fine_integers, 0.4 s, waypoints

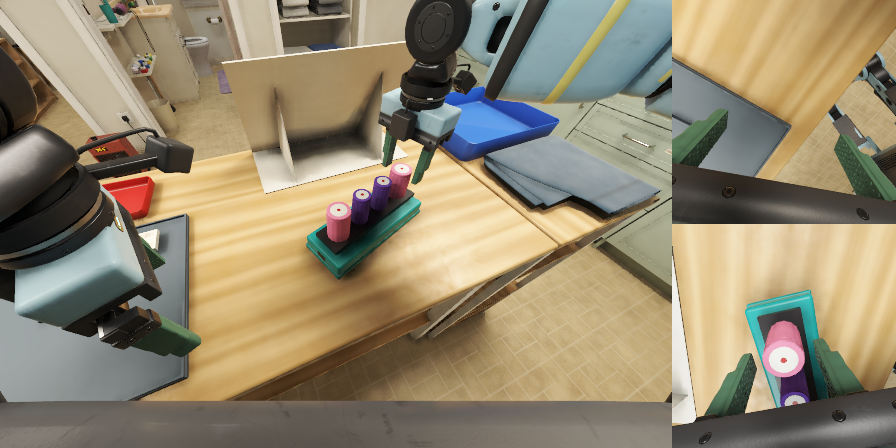R 568 -126 122, 1 0 -100, -75 -67 -1, 60. L 307 184 146, 0 0 -100, -75 -66 0, 110. Base. Head 0 51. Camera 215 0 384, 63 0 -77, 0 -100 0
56761,-12612,12203,-28641,12826,-84,5979,30735,18447,14637,-28643,12880,71,11000,0,0,0,1,8850

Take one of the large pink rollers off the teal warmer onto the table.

56678,-12586,8719,-28680,12722,-71,5979,30736,18439,14677,-28643,12880,67,11000,-2,2,1,-4,8841
